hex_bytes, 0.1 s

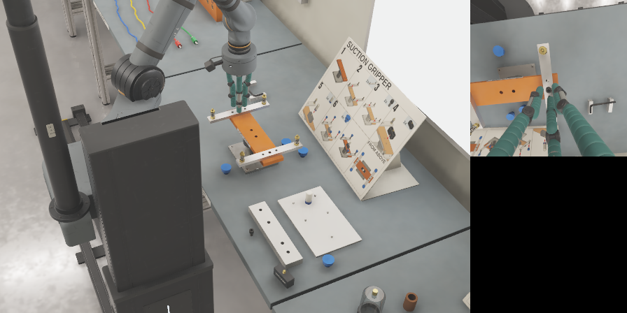R 16 1148 1491, 1 100 0, -87 0 49, 23. Base. Camera 1273, 0 67 74, 100 0 0

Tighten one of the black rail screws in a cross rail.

8018018058017FC550D18800800800
